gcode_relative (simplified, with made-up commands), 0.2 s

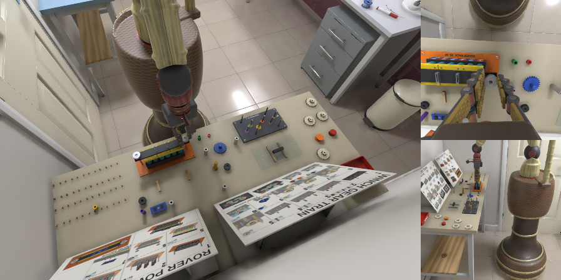R 458 -147 104, 0 0 -100, 12 99 0, 23. Base. Camera 812 -298 774, -38 29 -88, 57 82 2

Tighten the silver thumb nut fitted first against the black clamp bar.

G91 G1 X0.2 Y0.4 Z-0.1 A0.0 B0.0 C0.0 S38.3
